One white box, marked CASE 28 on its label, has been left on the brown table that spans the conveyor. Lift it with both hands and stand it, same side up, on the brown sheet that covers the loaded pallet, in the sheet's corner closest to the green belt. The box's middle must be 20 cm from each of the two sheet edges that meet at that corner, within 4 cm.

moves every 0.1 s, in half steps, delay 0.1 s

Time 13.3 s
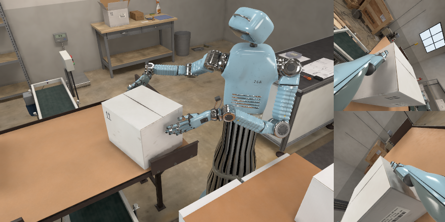C534 R452688579551508414417533454054t557640561i529704587m505718591r480706588l456676577e535674626 L511686516442495581578467554054t557360561i529296587m505282592r480294588l455323574e638704501

R486500482 L492506510
hold
hold
L502498500
hold
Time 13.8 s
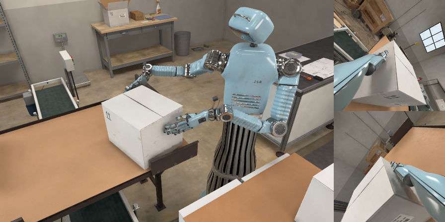C534 R449689576550508414417533455054t557640561i529704587m505718591r480706588l456676577e532675624 L509687518442495581577466554054t557360561i529296587m505282592r480294588l455323574e636705503

hold
R512498489 L491500508
R524498477500498500500 L483500518
R528500476500492498500 L482500524502504502500
R528498478497488496500 L486500523502508502500
R528498478495484495500i500499502m500498503 L486500523505512503500r500499499
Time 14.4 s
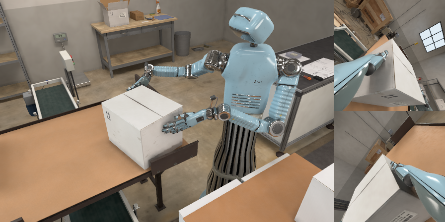C534 R453688573552508415418533453055t557640561i529705585m505719589r480707586l456676577e535676624 L507687521442495581578466553055t557360561i529296587m505280587r480294588l455323574e633705505

R529500474495482495500i500499503m500497505l499501498 L485500526505514503500i500500499m499504507r500501501
R529500472495482495500m499497507 L487500525505516503500
R529500472495480493500i500496508 L487500525507518505500i499502503
Ri501496509m499495511r501493513 Lr500503504
Ri501495510m500491516r501492515l499498503 L489498525507522505500m498506511r500503505
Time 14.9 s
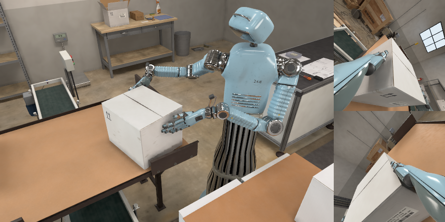C534 R456688572553508416419533452060t556641561i529709577m505724580r480711578l455678572e537677625 L505687523441496581577466554057t557360561i530294583m506278582r481292584l455323574e632706508

Rt500501499i501494512m500490518r501491516l499497504 L488500523i499502505m497507513
Ri500493514m499490518r501491517l499497504 Lm496508515r499503505
Ri500492514m499489520r501492515l500496506 Li498504507m496509517r498503506
R525496473t501499500i500492515m499488521r501491516l500497505 L488500523i498505508m495510518
R527492472t500500501i501491515m499489519r501489518l500497505 L488496523m495511519r498504507
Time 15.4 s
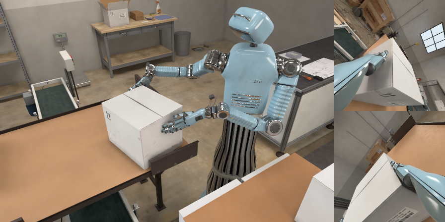C534 R455688572552509415418533453058t557641560i529708580m505722583r480710581l455676574e538677625 L506687523441493580577465553058t557360561i530294583m507277581r481291582l455323574e632706508

R529488472i501490516m500488520r501489518l500498504 L488494523i498505508m495512520r498505509
R529486470i501490517m500487520 L489490525i498505508m495512521r499505510
Ri501488518m501487520r502489517l501498504 Li498505508m495513522r499505510
Rm501486521r503489517l502497505 Lm495513523r500507512
Ri503488517m502486521 Li500505508m496515525
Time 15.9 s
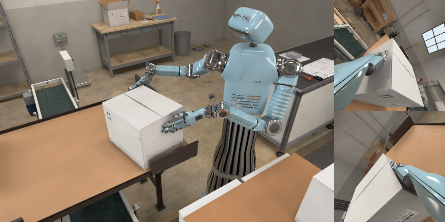C534 R455687572551508414418535455056t557641561i528706585m503720588r478707585l454675577e538676626 L505686522440493580576463554057t557360561i528295585m505278583r479291584l455323574e631706509

Rr504489516 Li500505509m496517526r501507512
R532490467m502486520 Li500505509m496517526r501507511
R532482467i503490515m502486520r505490515l502499502 L490488531m496518527e490468431
R532472467m503486520 L490476531i500504507m496519528e489464423
R532458467i504490514l501500501e469486498 L488460531m496520528r501507511e483456416
